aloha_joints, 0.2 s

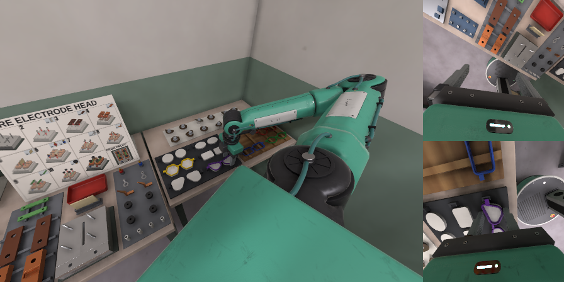R joints 74 96 -97 134 -106 73 -30, 329 -443 26, 0 -1 -100, -94 35 0, 45. L joints 86 51 -59 118 101 -115 68, 478 249 291, 0 0 -100, 0 -100 0, 110. Torso joints 613. Base. Head -49 45. Camera 106 -62 582, 46 -53 -71, -76 -65 0
[1.493, 0.895, -1.035, 2.057, 1.760, -2.011, 1.192, 1.00, 1.288, 1.682, -1.696, 2.335, -1.843, 1.266, -0.517, 0.41, 0.613, 0.000, 0.000, 0.000, -0.862, 0.793]

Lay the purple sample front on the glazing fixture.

[1.493, 0.895, -1.035, 2.057, 1.760, -2.011, 1.192, 1.00, 1.288, 1.687, -1.696, 2.336, -1.841, 1.257, -0.520, 0.50, 0.613, 0.000, 0.000, 0.000, -0.861, 0.793]
